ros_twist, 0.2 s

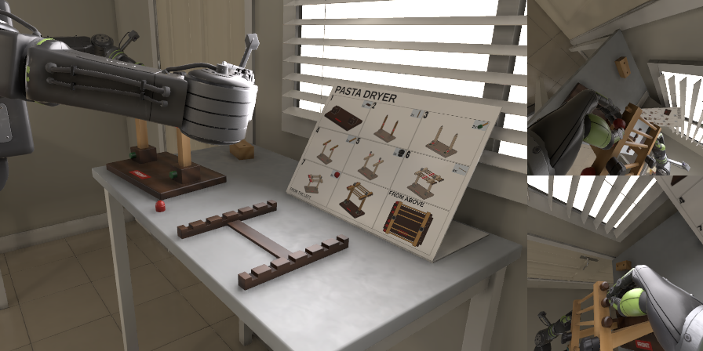R 542 23 252, -9 100 -1, 86 8 -51, 0, tips 15 46 123, 23 51 126, 5 49 124, -10 43 56, -22 42 51. L 508 337 252, 12 -99 -1, -50 -6 86, 13, tips 15 -32 124, 23 -61 125, 6 -59 125, -10 -43 56, -22 -42 51. Base. Camera 0 -915 401, 56 77 -33, 81 -59 0

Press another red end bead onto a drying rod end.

right_twist: {linear: {x: 0.002, y: -0.049, z: 0.001}, angular: {x: 0.00, y: 0.00, z: 0.00}}
right_gripper: {position: 0.000}
right_thumb: {thumb_x: 0.000, thumb_y: 0.000, thumb_z: 0.000}
right_index: {index_x: 0.000, index_y: 0.000, index_z: 0.000}
right_middle: {middle_x: 0.000, middle_y: 0.000, middle_z: 0.000}
right_ring: {ring_x: 0.000, ring_y: 0.000, ring_z: 0.000}
right_little: {little_x: 0.000, little_y: 0.000, little_z: 0.000}
left_twist: {linear: {x: 0.000, y: -0.002, z: 0.001}, angular: {x: 0.00, y: 0.00, z: 0.00}}
left_gripper: {position: 0.000}
left_thumb: {thumb_x: 0.000, thumb_y: 0.000, thumb_z: 0.000}
left_index: {index_x: 0.000, index_y: 0.000, index_z: 0.000}
left_middle: {middle_x: 0.000, middle_y: 0.000, middle_z: 0.000}
left_ring: {ring_x: 0.000, ring_y: 0.000, ring_z: 0.000}
left_little: {little_x: 0.000, little_y: 0.000, little_z: 0.000}
cmd_vel: {linear: {x: 0.000, y: 0.000}, angular: {z: 0.00}}
